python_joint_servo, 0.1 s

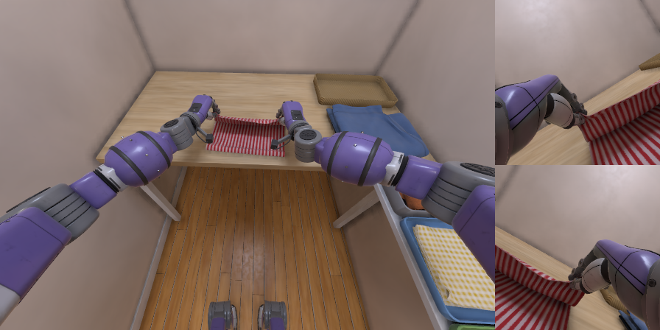R joints 79 38 -83 88 -27 -46 106, 674 -123 892, 66 11 -74, 75 -1 66, 0, tips 16 41 125, 25 51 126, 4 48 126, -10 43 56. L joints 67 32 -56 77 -19 -20 77, 703 121 892, 63 -22 -75, -74 14 -66, 0, tips 15 -41 125, 26 -50 126, 9 -52 127, -10 -43 55. Torso joints 441. Base. Head 0 54. Camera 155 0 1315, 58 0 -81, 0 -100 0
right.servo_j([1.387, 0.656, -1.442, 1.533, -0.469, -0.805, 1.848])
right.gripper.move(0.000)
right.move_thumb(0.016, 0.041, 0.125)
right.move_index(0.025, 0.051, 0.126)
right.move_middle(0.004, 0.048, 0.126)
right.move_ring(-0.010, 0.043, 0.056)
left.servo_j([1.171, 0.558, -0.975, 1.348, -0.326, -0.349, 1.342])
left.gripper.move(0.000)
left.move_thumb(0.015, -0.041, 0.125)
left.move_index(0.026, -0.050, 0.126)
left.move_middle(0.009, -0.052, 0.127)
left.move_ring(-0.010, -0.043, 0.055)
torso.move(0.441)
base.move(0.000, 0.000, 0.000)
head.move(-0.001, 0.948)

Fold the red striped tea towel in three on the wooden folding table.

right.servo_j([1.337, 0.658, -1.432, 1.544, -0.567, -0.827, 1.896])
right.move_thumb(0.017, 0.061, 0.117)
right.move_index(0.021, 0.041, 0.122)
right.move_middle(0.005, 0.038, 0.120)
right.move_ring(-0.010, 0.042, 0.056)
left.servo_j([1.079, 0.539, -0.882, 1.369, -0.445, -0.320, 1.364])
left.move_thumb(0.016, -0.061, 0.117)
left.move_index(0.022, -0.041, 0.122)
left.move_middle(0.005, -0.041, 0.121)
left.move_ring(-0.010, -0.043, 0.056)
head.move(-0.001, 0.947)
